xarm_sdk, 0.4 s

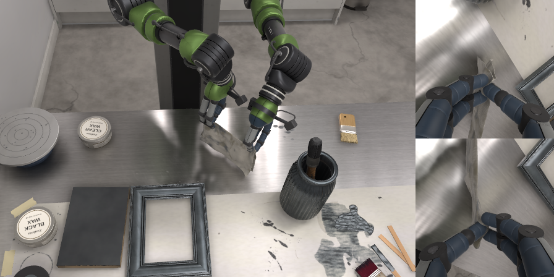R 446 49 111, 23 -18 -96, 71 -64 29, 0, tips 0 -7 145, 12 4 147, -12 4 146. L 533 152 111, 21 -16 -97, 72 -65 26, 0, tips 0 7 145, 12 -4 147, -12 -3 146. Camera 1099 -40 929, -59 8 -81, 8 100 4
right.set_servo_cartesian([445.8, 48.6, 111.3, 163.0, -1.2, 48.4])
right.set_gripper_position(0)
right.move_thumb(0.0, -6.5, 144.7)
right.move_index(11.5, 4.4, 146.5)
right.move_middle(-11.5, 3.6, 146.4)
left.set_servo_cartesian([533.1, 151.8, 111.0, 164.9, -1.1, 48.4])
left.set_gripper_position(0)
left.move_thumb(0.0, 6.5, 144.9)
left.move_index(11.5, -4.1, 146.5)
left.move_middle(-11.5, -2.7, 146.3)

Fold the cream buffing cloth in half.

right.set_servo_cartesian([464.0, 25.2, 114.3, 158.9, 0.2, 57.3])
right.move_thumb(0.0, 17.6, 130.9)
right.move_index(11.5, -14.8, 136.6)
right.move_middle(-11.5, -15.7, 136.4)
left.set_servo_cartesian([539.7, 145.5, 114.3, 161.1, 0.1, 56.9])
left.move_thumb(0.0, -18.3, 130.3)
left.move_index(11.5, 15.7, 135.8)
left.move_middle(-11.5, 16.5, 135.3)
